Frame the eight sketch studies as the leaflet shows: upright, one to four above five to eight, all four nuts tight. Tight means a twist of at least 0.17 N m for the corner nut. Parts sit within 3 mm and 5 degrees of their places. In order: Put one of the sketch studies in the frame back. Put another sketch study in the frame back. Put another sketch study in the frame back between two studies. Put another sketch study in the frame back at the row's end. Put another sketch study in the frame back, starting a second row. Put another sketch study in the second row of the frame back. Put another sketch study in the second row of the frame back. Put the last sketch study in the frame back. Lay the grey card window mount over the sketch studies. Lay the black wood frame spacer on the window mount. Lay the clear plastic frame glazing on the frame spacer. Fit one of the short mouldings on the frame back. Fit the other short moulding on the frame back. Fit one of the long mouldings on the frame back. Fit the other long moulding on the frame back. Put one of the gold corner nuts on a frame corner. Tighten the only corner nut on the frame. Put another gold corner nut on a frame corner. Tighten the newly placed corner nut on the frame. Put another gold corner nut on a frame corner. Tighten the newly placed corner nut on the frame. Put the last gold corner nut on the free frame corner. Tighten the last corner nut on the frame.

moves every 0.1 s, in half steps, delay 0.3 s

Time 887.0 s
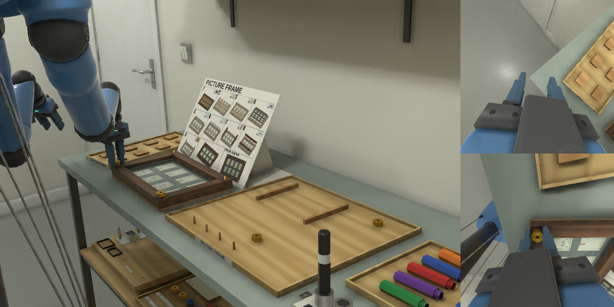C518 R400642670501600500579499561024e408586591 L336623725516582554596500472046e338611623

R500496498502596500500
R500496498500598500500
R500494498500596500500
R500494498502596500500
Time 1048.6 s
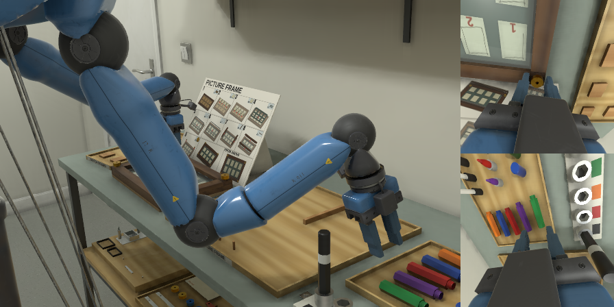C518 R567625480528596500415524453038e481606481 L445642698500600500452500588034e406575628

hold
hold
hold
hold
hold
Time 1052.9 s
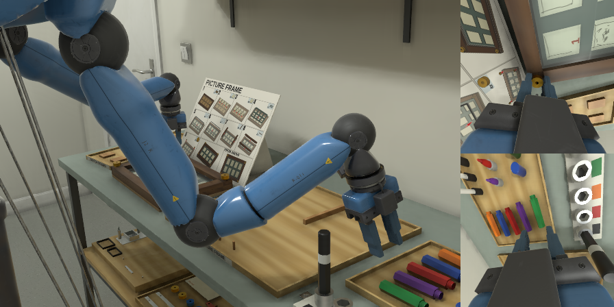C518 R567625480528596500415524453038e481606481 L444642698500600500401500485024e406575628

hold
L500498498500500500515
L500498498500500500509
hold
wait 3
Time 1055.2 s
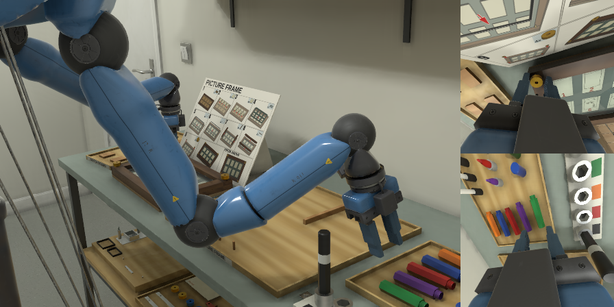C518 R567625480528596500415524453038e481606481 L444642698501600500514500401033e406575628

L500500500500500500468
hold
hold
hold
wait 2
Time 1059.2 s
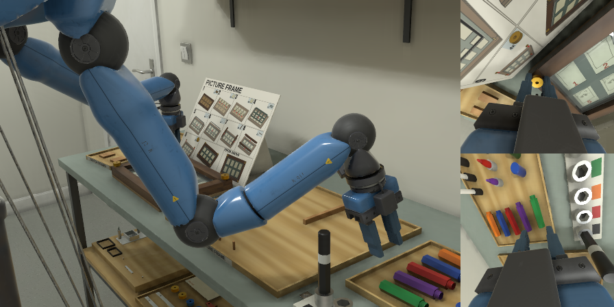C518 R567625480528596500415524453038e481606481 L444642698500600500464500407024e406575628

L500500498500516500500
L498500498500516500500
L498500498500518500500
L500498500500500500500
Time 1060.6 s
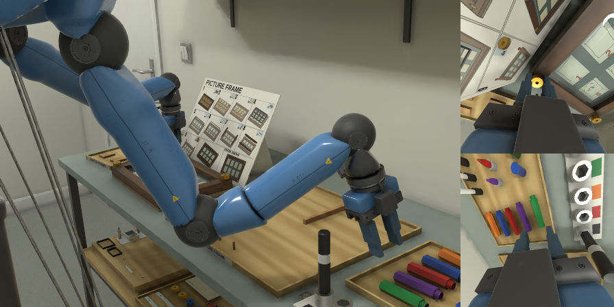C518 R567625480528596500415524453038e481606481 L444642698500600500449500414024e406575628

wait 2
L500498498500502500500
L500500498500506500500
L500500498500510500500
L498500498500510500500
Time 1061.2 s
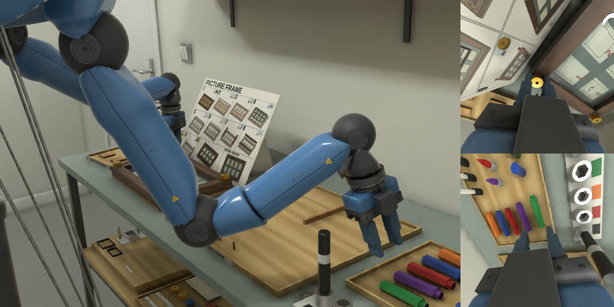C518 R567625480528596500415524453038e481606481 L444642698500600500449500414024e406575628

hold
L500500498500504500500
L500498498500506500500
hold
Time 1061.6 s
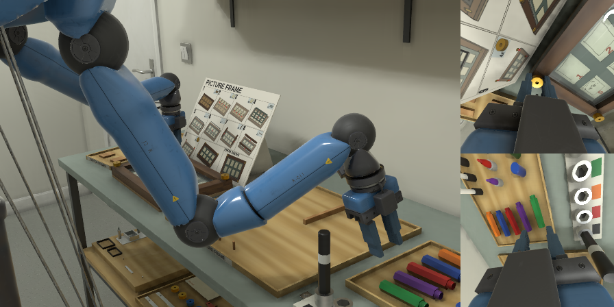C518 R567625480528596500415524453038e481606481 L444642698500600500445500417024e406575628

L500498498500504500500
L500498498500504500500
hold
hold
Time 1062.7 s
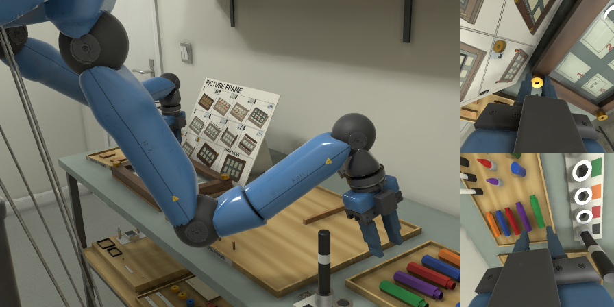C518 R567625480528596500415524453038e481606481 L444642698500600500442500419024e406575628

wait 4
L500498498500510500500
L498498498500518500500
L498500500500520500500
L498500500500520500500
L498500500500516500500
L500500500500510500500
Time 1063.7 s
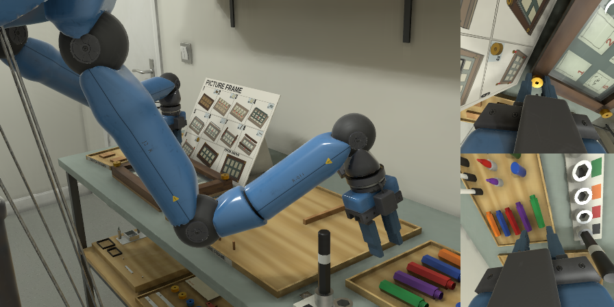C518 R567625480528596500415524453038e481606481 L444642698500600500436500424024e406576628

L500500498500508500500
L500500498500510500500
L500498498500510500500
L500498498500508500500
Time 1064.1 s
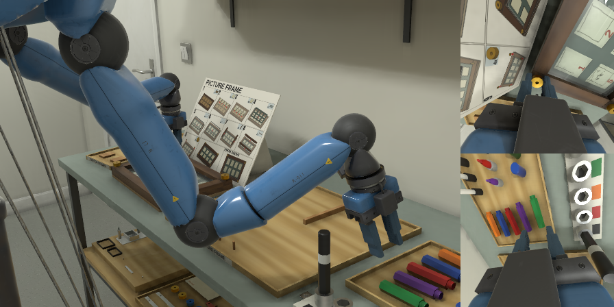C518 R567625479528596500415524453038e481606481 L444642698500600500429500430024e406575628

L500498498500508500500
L500498498500508500500
L498498498500508500500
L498498498500508500500
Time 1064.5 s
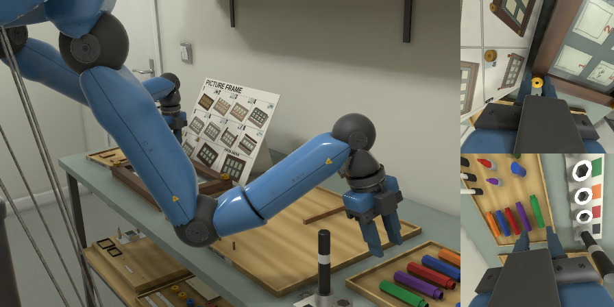C518 R567625480528596500415524453038e481606481 L444642698500600500425500434024e406576628

L498498498498508500500
L500498498498508500500
L500498498500506500500
hold
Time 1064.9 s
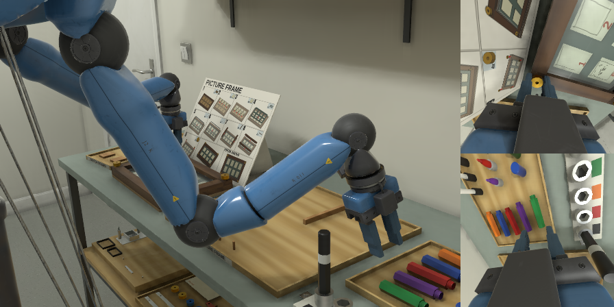C518 R567625480528596500415524453038e481606481 L444642698500600500422500437024e406576628

hold
hold
hold
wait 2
L498498498500500500514
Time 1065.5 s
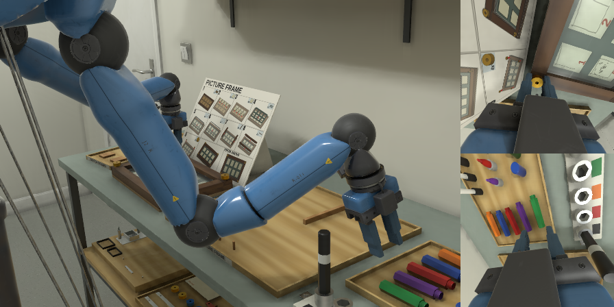C518 R567625480528596500415524453038e481606481 L444642698500600500420500440024e406575628

hold
hold
L500498500
hold
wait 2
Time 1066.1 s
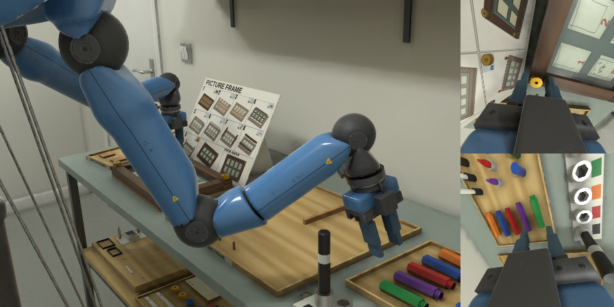C518 R567625479528596500415524453038e481606481 L444642698500600500420500440038e406576628

hold
R495498520500494500500 L500490500
R489498545500488500500 L500478498
R483498569500484500500 L496470500
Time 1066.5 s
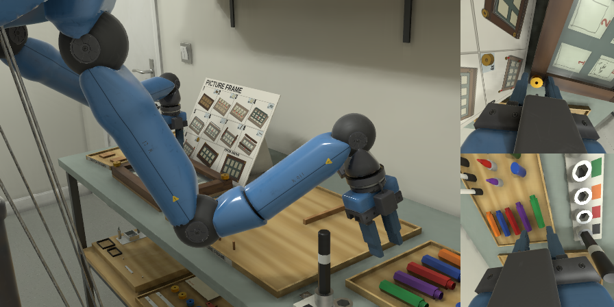C518 R567625480528596500415524453038e481606481 L444642698500600500420500440038e406575628

R478500588500480500500 L488468503500500500522
R477502594500478502500 L478470506502496500500
R475502594500478502500 L470476506504490498500
R475502590500478500500 L462480507504488498500
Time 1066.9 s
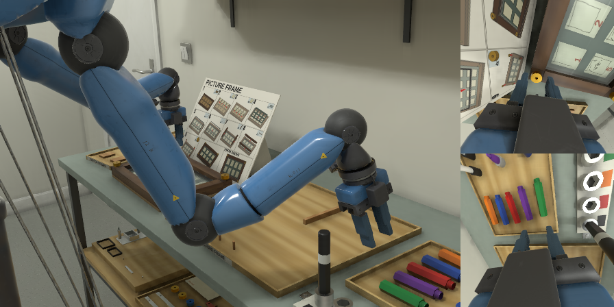C518 R565624491528596502420524445038e479607484 L444637698500600500420500440038e406576627

R476502588500478500500 L458486507504490498500
R479502590502478502500 L460488507504490498500
R479502594502478502500 L462490505504490500500
R477502596500478500500 L462490507504490500500
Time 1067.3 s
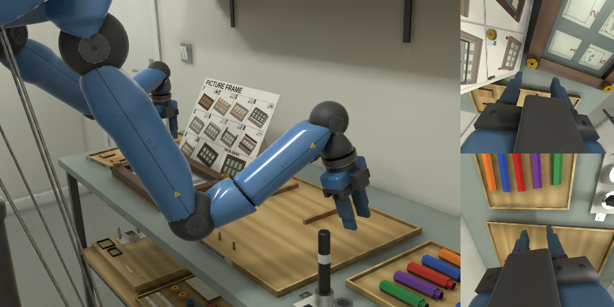C518 R560625512526596506431523432038e477608490 L437632700501600503425503434060e402580626

R471502594500478500500 L461490509504490498500
R458500585500480502500 L461488511504488498500
R446498578500480502500 L460488507504488498500
R439500573500478502500 L460490505504490498500
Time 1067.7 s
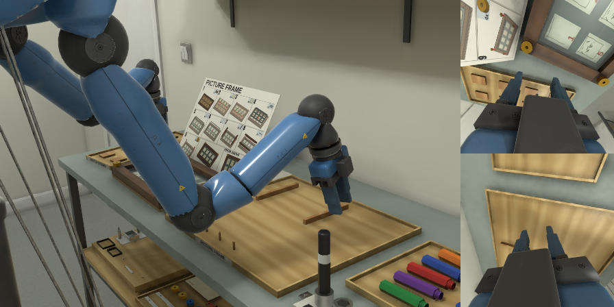C518 R555626533524596510443523421038e476607496 L428629701502600507430506429060e397584624

R439504571498478504500 L460490503506490498534
R437504569498480504500 L462490499506488500500
R435502569498480504500 L464490497506488500500
R435504571498478504500 L464490495506488498500
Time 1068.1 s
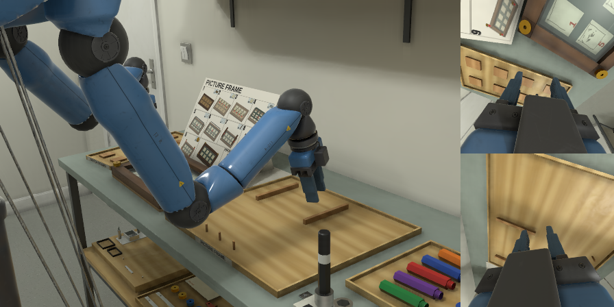C518 R543626551521597513457521412038e473607502 L419627703504599510437510423060e392587624

R435506571500478502500 L463492489506488498500
R437506571500480502500 L463494489506488498500
R437506571498480504500 L463498489506486498500
R431506565498478504500 L465498489506486498500
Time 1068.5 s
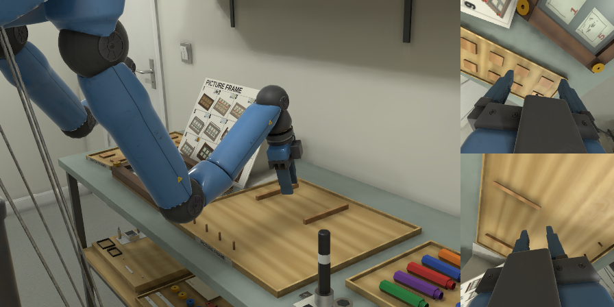C518 R529627567516598514471519406038e470606508 L411625702504599515444515418094e388591620

R420506556498478504500 L463498491508488497500
R413504545496480502500 L463496491508488497500
R410506537494480502500 L463496489506486498500
R410510533494480504500 L463494489506486498500
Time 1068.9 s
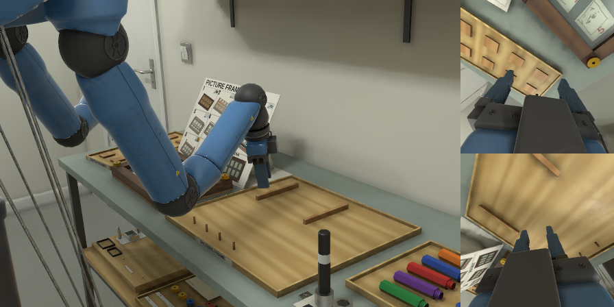C518 R514629582512598515486517402038e466605514 L403624700504598521453520414094e384596616

R412512535494480504500 L463494489506488498500
R414514536494480504500 L463494491506488498500
R414516534496480502500 L465496489506488498500
R412514533496478502500 L463496491508488497500
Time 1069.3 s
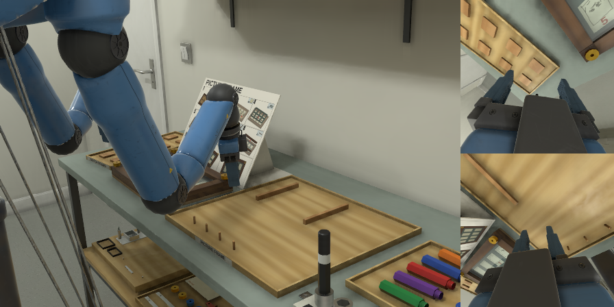C518 R494631591507599512501512401038e460605517 L394623698504596527463526411094e380600611

R410510529494478504500 L463496491508486497500
R407510521492482505500 L461494489506486498500
R405514513492484503500 L461494489506488498500
R404512503492484503500 L461496489506488498500
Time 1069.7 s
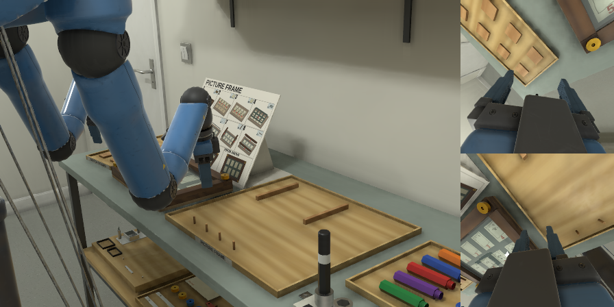C518 R474634599504600509517508402038e454605521 L386622696504595532472532409094e376603606

R410510497492484503500 L463496489506488498500
R429510495494488502500 L471494490506490500500
R454508495496494500500 L481496493504492500500
R478504498496496500500 L490498499
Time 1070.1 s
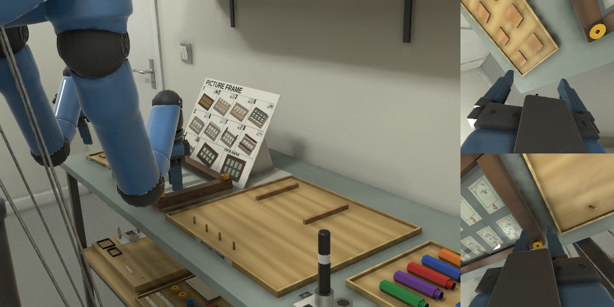C518 R453637602501600503530502404038e447604524 L378621693502593537482536409094e373605602

R494500498
R500500500500500502500
R500500500
hold
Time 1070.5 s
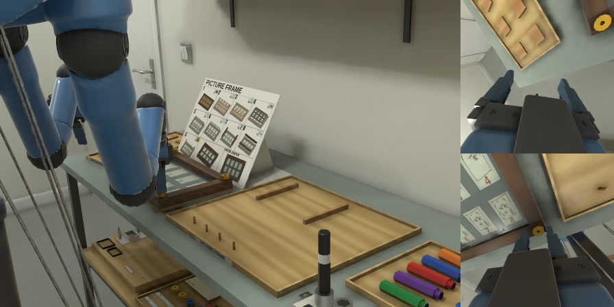C518 R444638601501600499534499406038e443604525 L374621692501592539487539409094e372606600

R502502498
R502506496
R502510498
R502512500
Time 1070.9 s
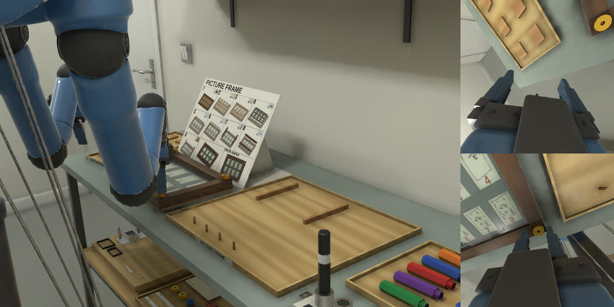C518 R444638601500600500534500406038e443604525 L374621692501592539486539409094e372606600

R502512498
R502510498
R500508498
R500504498
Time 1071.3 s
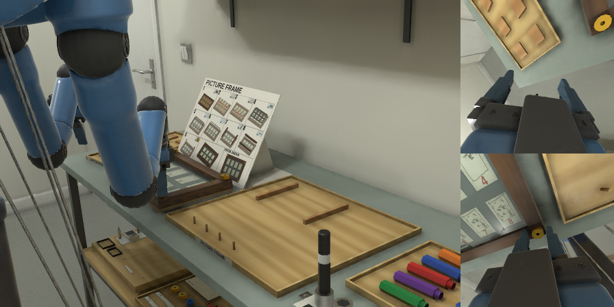C518 R445641601500600500534500406038e443604524 L374621692501592539486539409094e372606600

hold
hold
R500500500500500500462
hold
hold
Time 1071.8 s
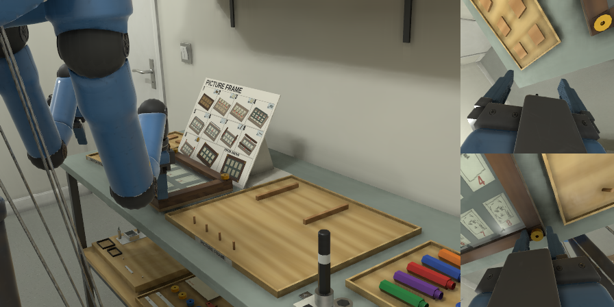C518 R445642600500600500534500406038e443604523 L374621692501592539486539409094e372606600

hold
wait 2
R500498500
hold
hold
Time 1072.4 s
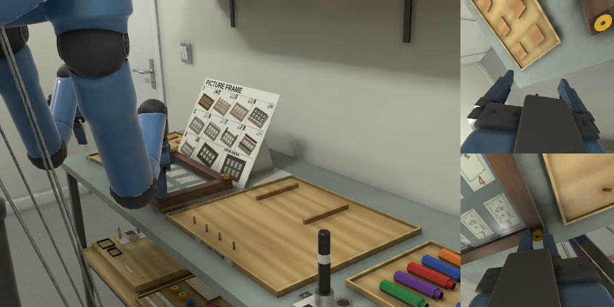C518 R445642600500600500534500406024e443604523 L374621692501592539486539409094e372606600

hold
R502498500500506500500
R502498500500514500500
R502498500500518500500
R502498498500516500500
R500498498500512500500
R500500500500496500500
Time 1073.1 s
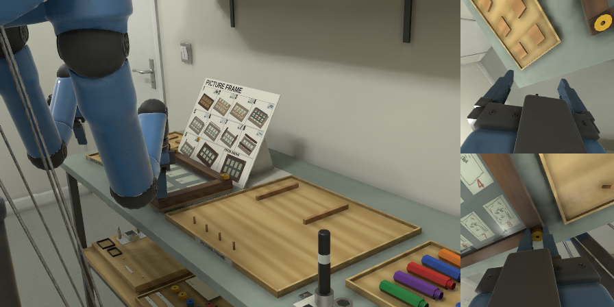C518 R445642600500600500529500404024e443604523 L374621692501592539486539409094e372606600

hold
hold
hold
hold
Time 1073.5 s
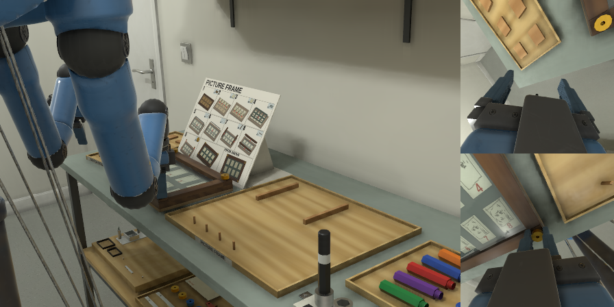C518 R445642600500600500526500403024e443604523 L374621692501592539486539409094e372606600

R500500498500500500515
R500500498500500500513
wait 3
R500498500
R504492502500500500523
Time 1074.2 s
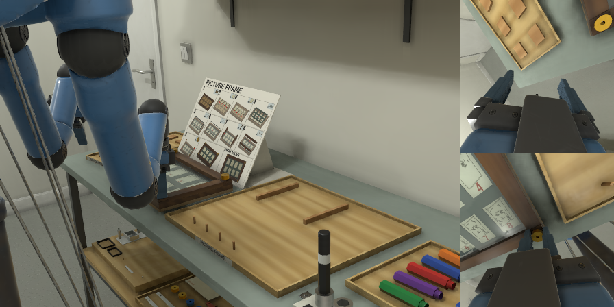C518 R445642600500600500526500404030e443604523 L374621692501592539486539409094e372606600

R512480503502502500500
R526468504506504500500
R551462506512508499500
R569462505518512497540
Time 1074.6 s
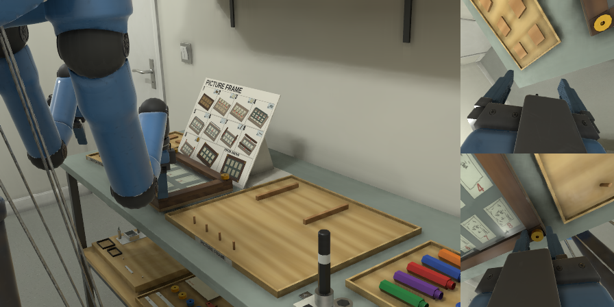C518 R446641601500600500526500403037e444604524 L374621692501592539486539409094e372606600

R578468496518514497540
R581476486516516497528
R580480476514518495500
R576484470512518493500
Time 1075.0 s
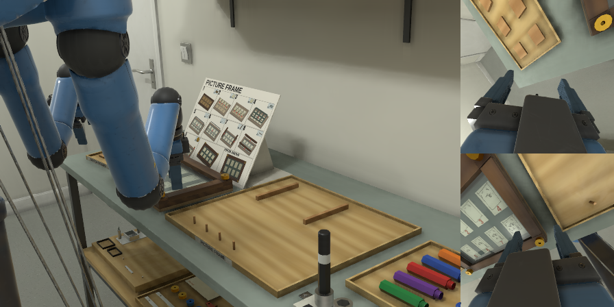C518 R458633601502599510519510402073e447605522 L374621692501592539486539409094e372606600

R574486468510516493500
R576486466510516493500
R578484466512518493500
R576484464512518493500
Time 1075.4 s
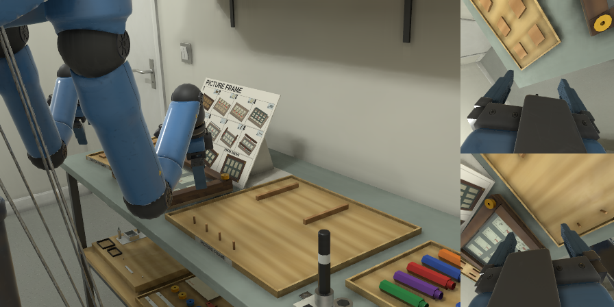C518 R476629596507598520507519402094e452607516 L374621692501592539486539409094e372606600

R571482463512518495500
R571482461512518495500
R577478460510516493500
R574480464510516493500
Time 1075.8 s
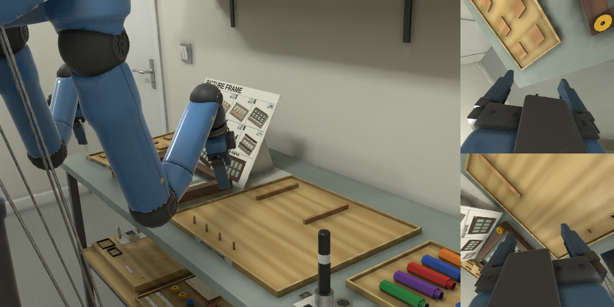C518 R492625588515595527495528404094e455609510 L374621692501592539486539409094e372606600

R556486474508512495500
R533490482504508498500
R514494493502504498500
hold
